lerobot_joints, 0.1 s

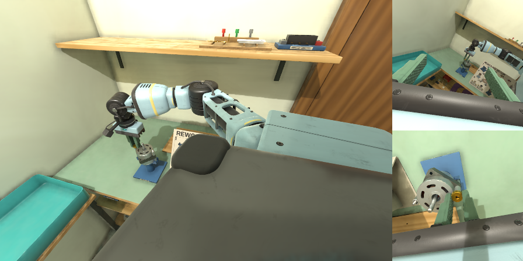R joints 99 46 -94 76 -91 83 -74, 553 -347 176, 0 0 -100, 97 25 0, 18. L joints 3 42 64 137 -56 75 -7, 274 349 470, 62 -78 -7, -75 -62 21, 110. Torso joints 496. Base. Head -61 39. Camera 84 -75 632, 38 -68 -63, -87 -49 0
{"right_j1.pos": 99.2, "right_j2.pos": 46.3, "right_j3.pos": -93.9, "right_j4.pos": 76.0, "right_j5.pos": -91.1, "right_j6.pos": 83.2, "right_j7.pos": -74.5, "right_grip.pos": 17, "left_j1.pos": 3.2, "left_j2.pos": 42.5, "left_j3.pos": 64.5, "left_j4.pos": 137.3, "left_j5.pos": -56.0, "left_j6.pos": 75.2, "left_j7.pos": -7.1, "left_grip.pos": 100, "t1.pos": 496.4, "forward.pos": 0.0, "left.pos": 0.0, "turn_left.pos": 0.0, "pan.pos": -60.9, "tilt.pos": 38.7}

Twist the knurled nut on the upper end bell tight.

{"right_j1.pos": 99.8, "right_j2.pos": 46.2, "right_j3.pos": -94.9, "right_j4.pos": 76.2, "right_j5.pos": -90.5, "right_j6.pos": 82.9, "right_j7.pos": -44.8, "right_grip.pos": 8, "left_j1.pos": 3.2, "left_j2.pos": 42.5, "left_j3.pos": 64.5, "left_j4.pos": 137.2, "left_j5.pos": -55.9, "left_j6.pos": 75.3, "left_j7.pos": -7.1, "left_grip.pos": 100, "t1.pos": 496.3, "forward.pos": 0.0, "left.pos": 0.1, "turn_left.pos": 0.0, "pan.pos": -60.9, "tilt.pos": 38.7}
